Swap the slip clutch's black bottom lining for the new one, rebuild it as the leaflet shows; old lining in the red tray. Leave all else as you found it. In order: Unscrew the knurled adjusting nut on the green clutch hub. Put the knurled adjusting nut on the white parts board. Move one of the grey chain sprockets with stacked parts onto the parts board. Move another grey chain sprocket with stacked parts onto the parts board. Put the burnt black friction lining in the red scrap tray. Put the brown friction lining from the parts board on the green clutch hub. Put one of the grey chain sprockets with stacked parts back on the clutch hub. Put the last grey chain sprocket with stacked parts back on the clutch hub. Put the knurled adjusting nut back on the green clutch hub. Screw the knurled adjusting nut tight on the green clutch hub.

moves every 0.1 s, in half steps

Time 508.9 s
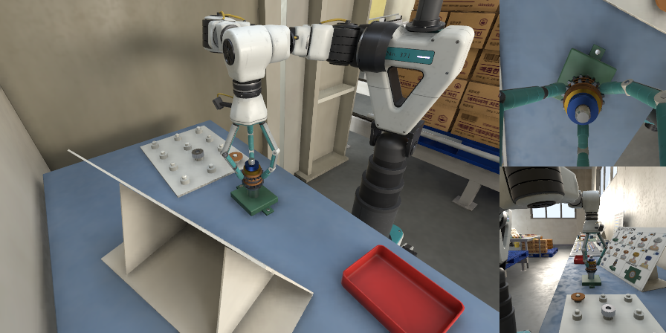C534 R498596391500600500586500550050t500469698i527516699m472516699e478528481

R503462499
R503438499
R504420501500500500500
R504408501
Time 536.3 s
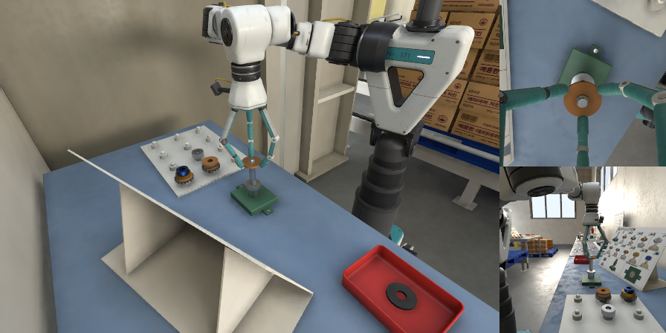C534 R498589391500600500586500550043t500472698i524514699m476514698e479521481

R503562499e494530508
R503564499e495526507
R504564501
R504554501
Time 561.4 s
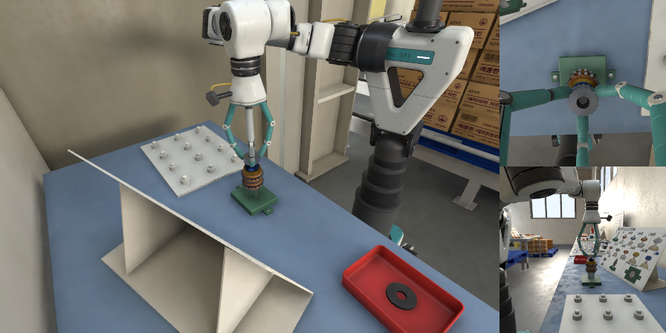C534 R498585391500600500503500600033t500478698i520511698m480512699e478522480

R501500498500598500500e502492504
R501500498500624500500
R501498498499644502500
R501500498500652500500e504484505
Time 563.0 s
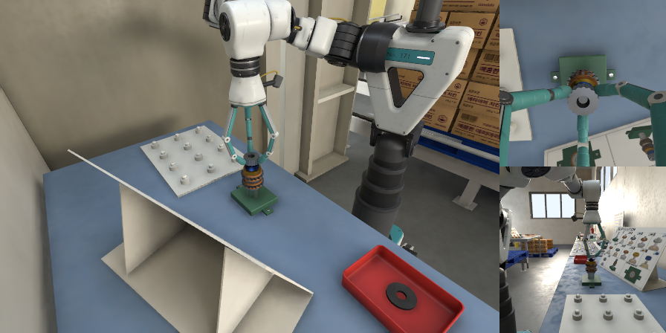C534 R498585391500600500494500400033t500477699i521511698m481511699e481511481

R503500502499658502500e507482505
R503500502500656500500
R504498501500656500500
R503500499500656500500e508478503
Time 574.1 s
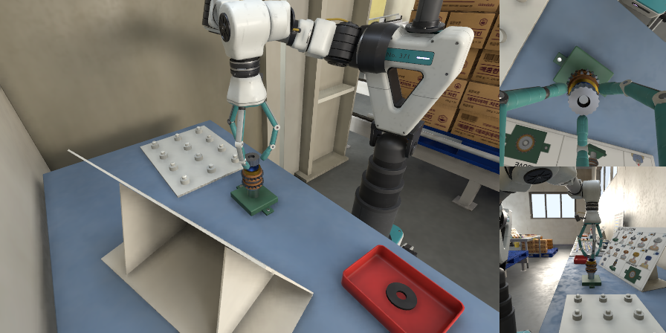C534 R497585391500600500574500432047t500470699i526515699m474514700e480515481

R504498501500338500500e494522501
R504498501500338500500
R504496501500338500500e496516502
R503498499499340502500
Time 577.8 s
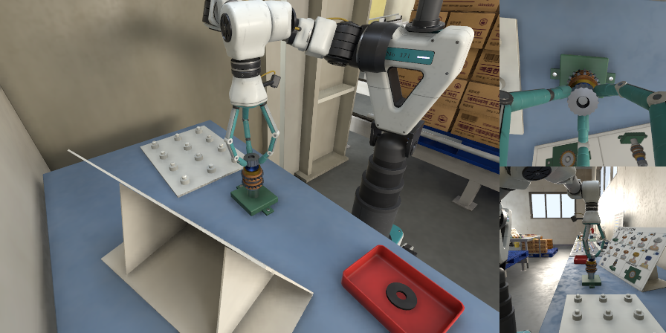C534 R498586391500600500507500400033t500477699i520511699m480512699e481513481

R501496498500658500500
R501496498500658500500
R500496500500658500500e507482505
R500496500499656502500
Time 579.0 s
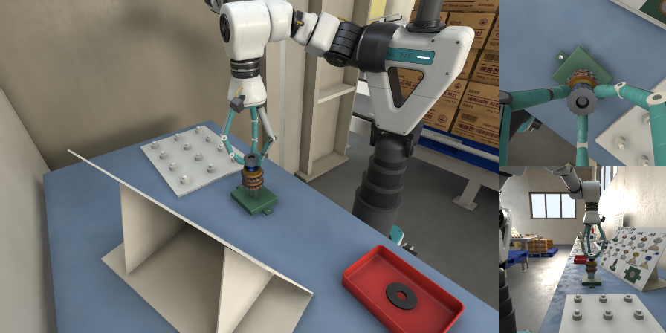C534 R498586391500600500430500571034t500477699i519511699m479512699e485502482

Rt500515496i480491493m519488493
Rt500517495i478489492m522487492
Rt500515496i481490493m519489493
Rt500517495i478489492m522487492
Rt500519495i476487491m524486491
R503496502500498500500t500510497i487493496m513493496
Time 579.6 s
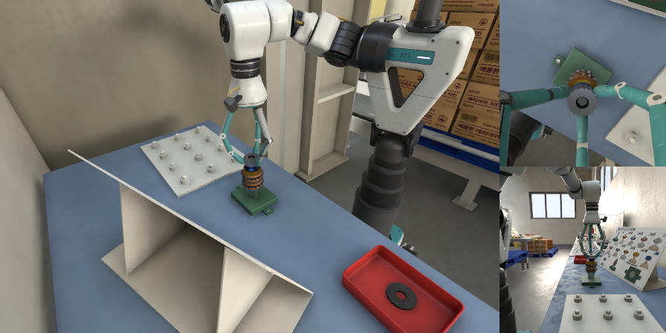C534 R498586391500600500437500578033t500477699i519511699m479512699e485502482

R503496502500492500500t500499500i500500501m500500501
R503496502500476500500i501501500m499501500
R504496501500452500500t500499500i501501500m499501500e497506501
R503498499500418500500t500499499i501501499m498501499
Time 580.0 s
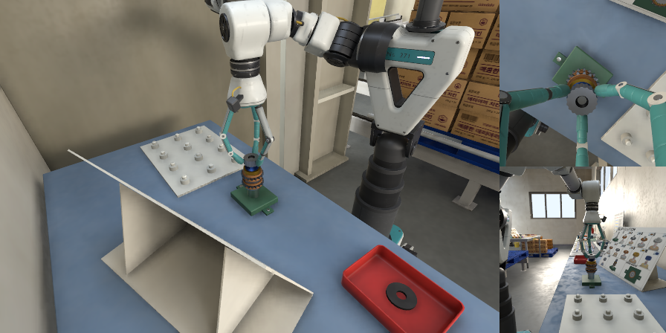C534 R498586391500600500430500571037t500475699i521513699m478512700e485502482

R503498499499386502500t500498500i502501500m497502500
R503498499499360502500t500497500i503501500e489528505
R503498499502348501500i502501500
R503496499502342501500i503501500m499501500e491524499
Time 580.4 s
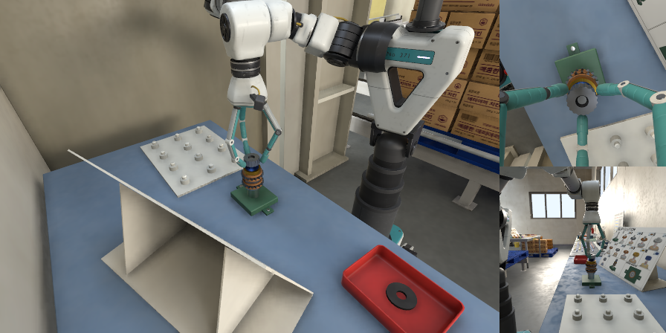C534 R497586391500600500401500511043t500472699i523514699m475514699e483505482

R503498499502340501500
R503498499500340500500t500499501e492524502
R504498501500340500500
R503498499500340500500
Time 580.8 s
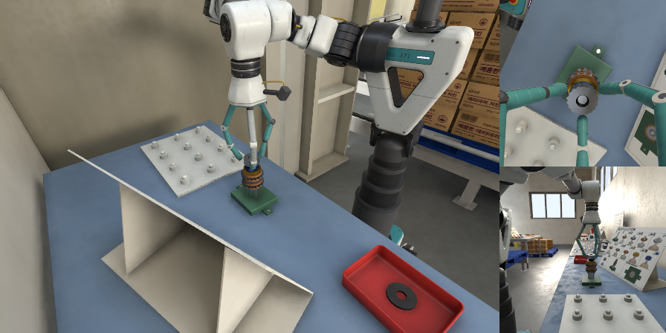C534 R497586391500600500428500431046t500470700i525515699m474515699e482509482

R503498499500340500500i501500500e492526502
R503498499500340500500
R502498501502340501500
R504496501502340501500e493522503
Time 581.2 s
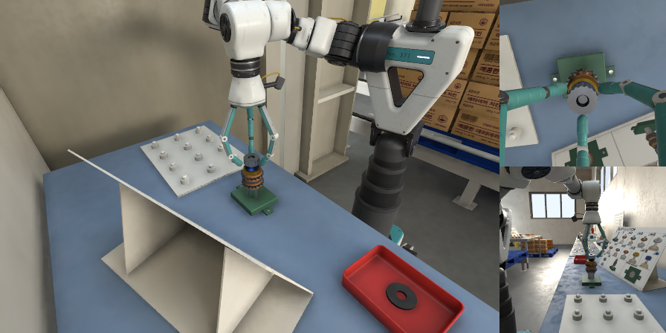C534 R497586391500600500507500400046t500470700i526515699m474515699e481513482

R503498499502340501500
R503496499500340500500e496518499
R503498499500340500500
R503498499500340500500
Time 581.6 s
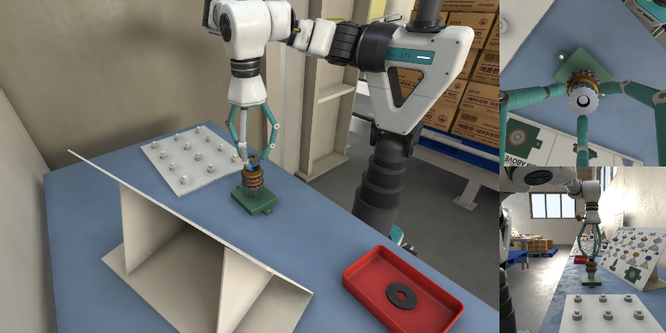C534 R497586391500600500581500441046t500470700i526515699m474515699e480516481

R503498499500340500500e496518499
R504498501502340501500
R504496501500340500500
R504498501500340500500e496520502
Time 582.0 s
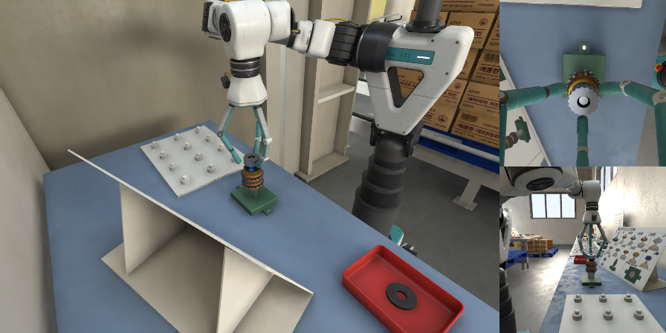C534 R498586391500600500597500524047t500470700i526515699m474515699e479519481

R502498501500340500500
R503498499499340502500
R503498499499340502500e497518501
R503498499499354502500
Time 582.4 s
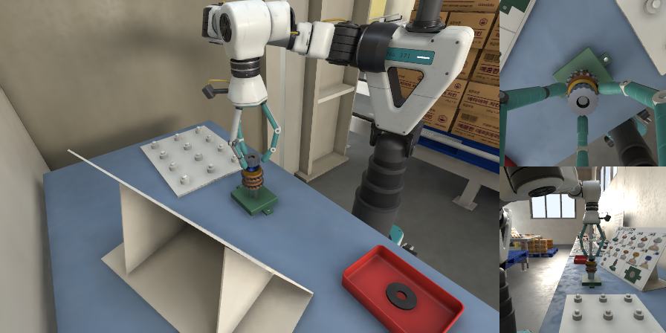C534 R498586391500600500544500590047t500470700i526515699m474515699e479522480

R503498499502378501500
R503496499500414500500
R503496499500450500500
hold
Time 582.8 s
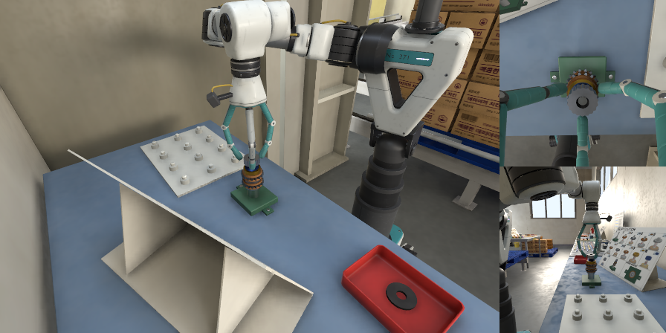C534 R497586391500600500489500599046t500470700i526515699m474515699e478524480

hold
hold
R504498501
Rt500503500i498499500m502499500
R504498501500504500500t500506500i493496500m504498500
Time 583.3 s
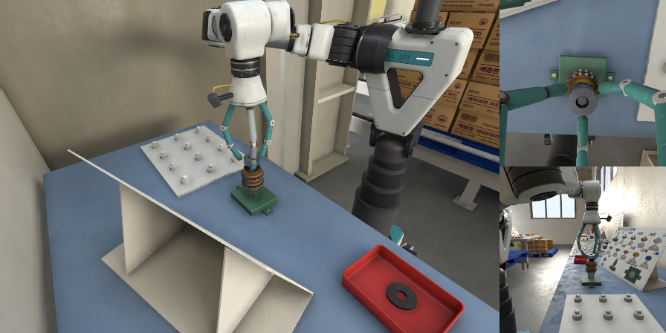C534 R497586391500600500486500599044t500472700i525514699m475514699e478524480

R503498499500508500500i491495500m504498500
R503498499500516500500t500506500i496498500m504498500
R503498499500526500500t500501500i500501500m504498500
R504498501500548500500t500506498i493497498m506496498e503490502
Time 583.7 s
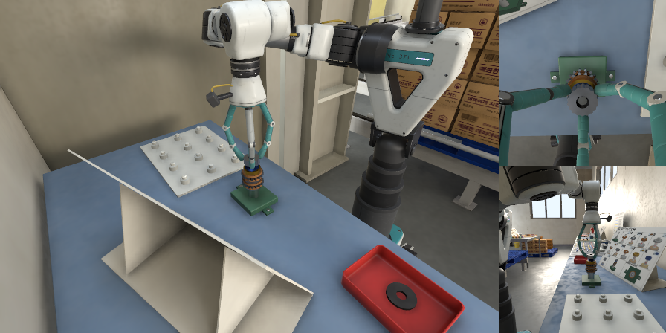C534 R498586391500600500496500600037t500475700i522512700m478513700e478524480

R504498501500572500500t500513496i483491495m515490495
R503498499500604500500t500516495i479489493m518488493
R503498499500630500500
R503498499500646500500e502486504
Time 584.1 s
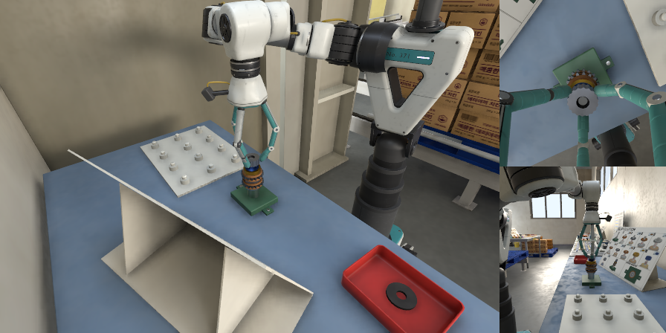C534 R498586391500600500549500587034t500477699i520511699m480513699e479522481

R503498499500654500500
R504498501500656500500t500514496i480489493
R503498499500658500500e504484505
R503498499500658500500
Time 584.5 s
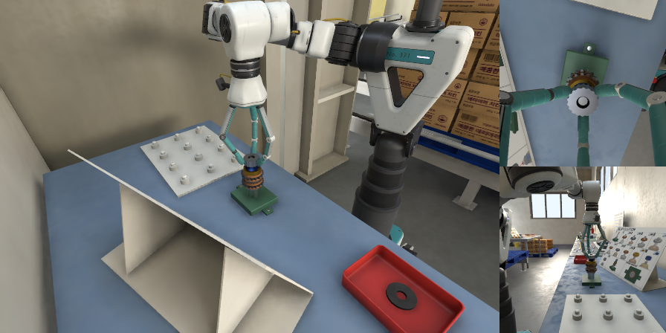C534 R498586391500600500598500520034t500477699i520511699m480513699e479519481

R503498499500658500500e506478502
R503498499500656500500
R503498499500656500500
R503498499500656500500t500516495i477488492m519487493e504484508
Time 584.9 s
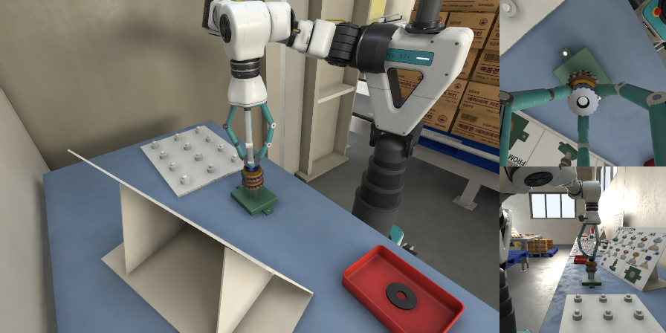C534 R498586392500600500580500439034t500477699i520511699m480513699e480516481

R503498499500658500500t500518494i474486490m521485491
R503498499500658500500t500520494i472485489m524484491
R503498499500658500500e505484503
R501498498500658500500t500514496i480490493m516489494
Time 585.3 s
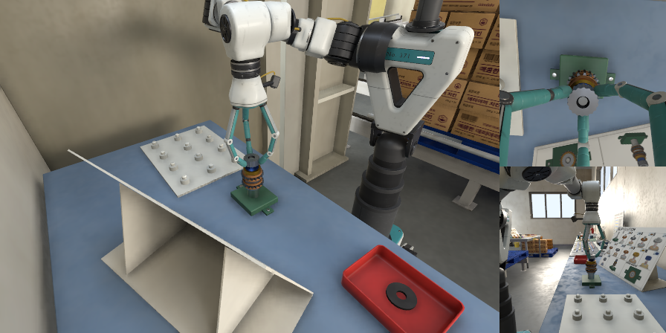C534 R498586392500600500506500400033t500477699i520511699m480512699e481513481

R501496498500658500500t500516495i477488491m519487493e508476503
R501498498500658500500t500518495i474487490m521486492
R502498501500658500500t500520494i472485489m524484491
R502498501502658501500e507480505
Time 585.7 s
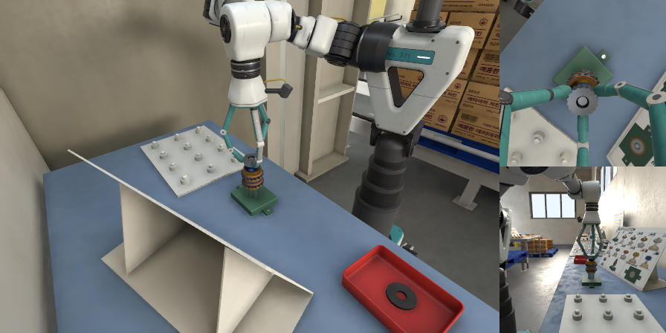C534 R498586391500600500428500430033t500477699i520511699m480512699e482510481

R502498501500658500500
R502498501502656501500e509476501
R502498501499656502500
R502498501499656502500e510474502
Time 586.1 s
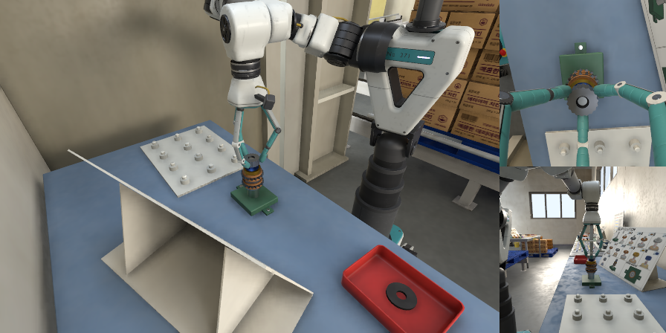C534 R498586391500600500400500508033t500477699i520511699m480512699e483506481

R502498501500654500500
R502498501500636500500
R502496501500610500500t500517495i476488491m520487492
R502498501500570500500t500514496i480490493m516489494
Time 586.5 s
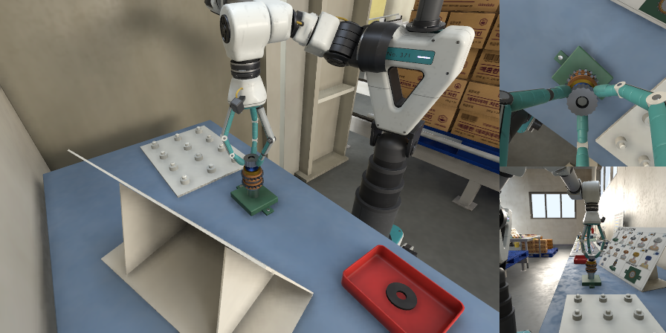C534 R498586391500600500430500572033t500477699i519511699m479512699e484503482

R504498501500538500500t500515496i479490493m518489494
Rt500518495i477488491m521488492
Rt500515496i479489493m518489494
Rt500514496i481490493m517490494
hold
R503496499500496500500t500507498i490495497m509495497
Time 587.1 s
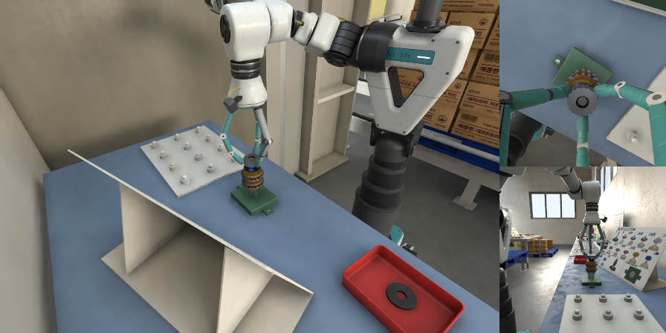C534 R498586391500600500439500579034t500477699i520511699m479512699e485502482

R503496499500490500500t500501500i499500500m500500501
R502496501500474500500t500499500i501500500m499500500e500502500
R503498502500450500500t500499500i501500500m499501500
R504498501500420500500t500498500i502500500m499501500
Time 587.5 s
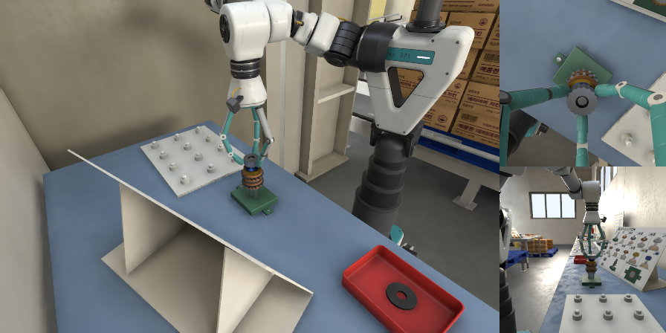C534 R497586391500600500430500571037t500475699i521512699m478512699e485502482

R504498501500388500500t500498500i502501500m498502500e492520502
R503498499500366500500t500497500i503502500
R503498499500352500500t500498500i502501500
R503498499499348502500i503501500m499501500e491526503
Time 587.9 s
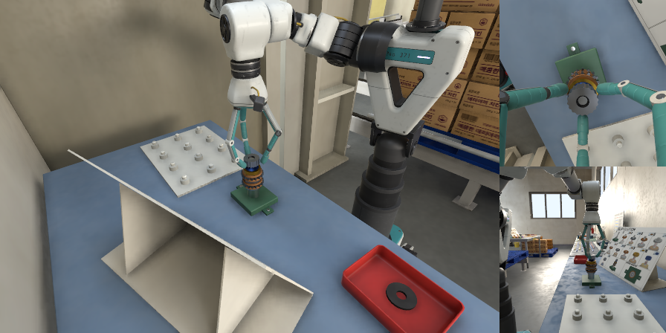C534 R498586391500600500401500513043t500472699i524514700m476514699e483505482

R503498499500346500500t500499500i502501500m499501500
R502498501500346500500
R503496499500346500500m499500500e492526502
R503498499500346500500
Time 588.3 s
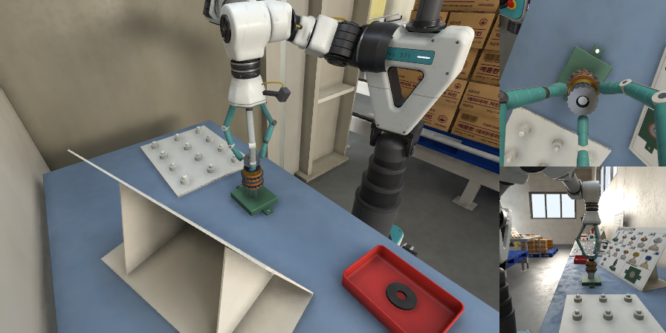C534 R498586391500600500424500435046t500471699i526515700m475515699e482509482

R503498499500344500500e492524504
R503498499500344500500
R503498499500344500500e494518501
R503498499502346501500
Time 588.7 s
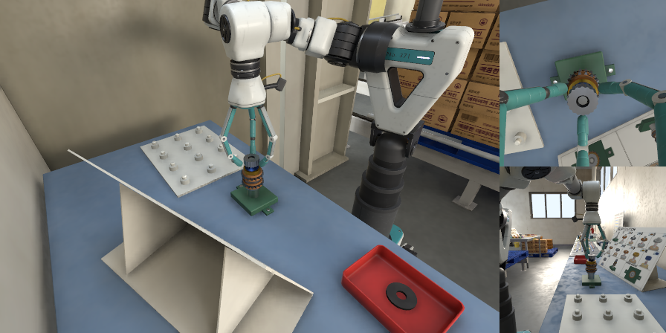C534 R498586391500600500499500400046t500471699i526515700m474515699e481513481

R503498499502346501500
R504498501500346500500e494522505
R502496501500346500500
R502498501500346500500
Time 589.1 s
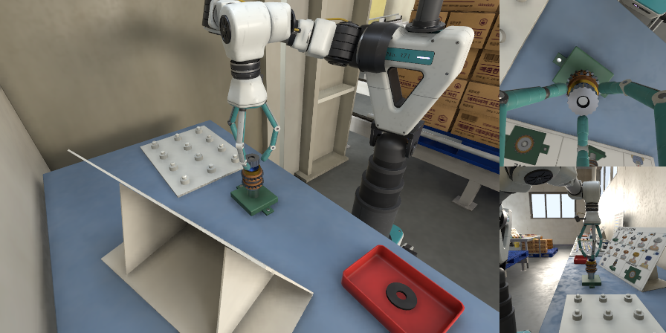C534 R498586391500600500580500440046t500471699i526515700m474515699e480516481

R503496499500344500500e494522501
R503498499500344500500
R504498501500344500500e497516505
R504498501500346500500
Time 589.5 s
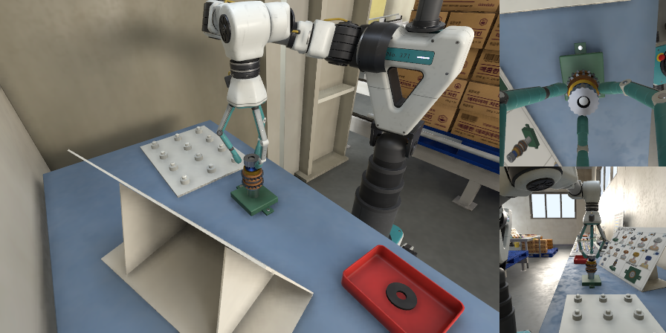C534 R497586391500600500599500511046t500471699i526515700m474515699e479519481

R504498501500346500500
R503498499500358500500e496516502
R503498499500380500500
R503496499499416502500
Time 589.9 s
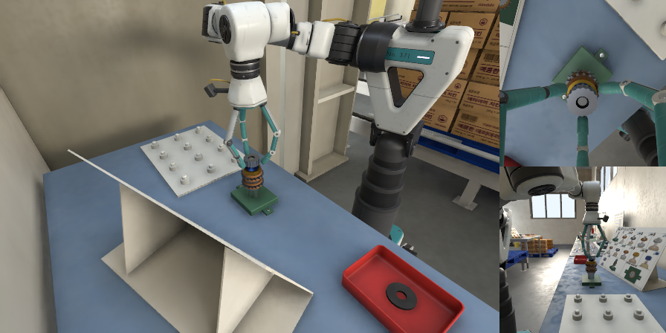C534 R497586392500600500563499578046t500471699i526515700m474515699e479521480

R503496499499452502500
R503498499
R503498499500492500500
hold
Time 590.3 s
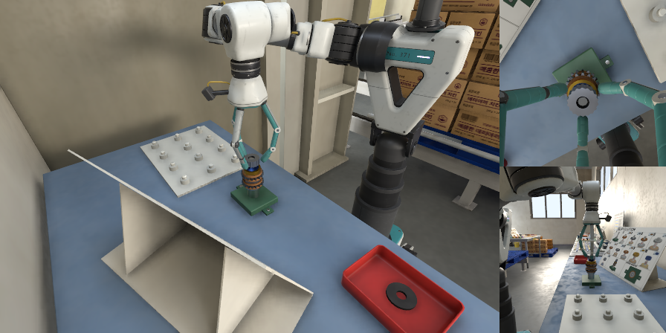C534 R497586391500600500545500589046t500471699i526515700m474515699e479522480

hold
hold
R504498501500504500500t500502500i497499500m502499500
R504498501500510500500t500508500i495498500m504498500
R504498501500518500500t500504500
